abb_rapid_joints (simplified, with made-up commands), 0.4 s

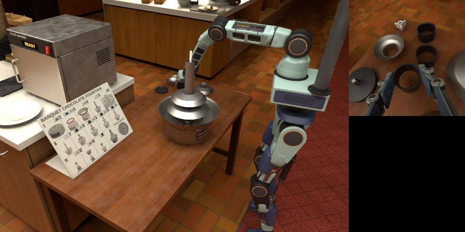R joints 6 83 -21 71 82 -14 -31, 665 -347 60, 38 -59 -71, -84 -54 0, 51. Torso joints 451. Base. Camera 151 1313 923, 27 -80 -54, -95 -33 1
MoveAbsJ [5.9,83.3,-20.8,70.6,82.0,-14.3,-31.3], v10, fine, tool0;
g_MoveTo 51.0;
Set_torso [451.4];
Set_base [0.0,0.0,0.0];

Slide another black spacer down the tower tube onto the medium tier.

MoveAbsJ [7.7,74.6,-17.3,80.4,59.8,-15.5,-17.6], v150, fine, tool0;
g_MoveTo 37.6;
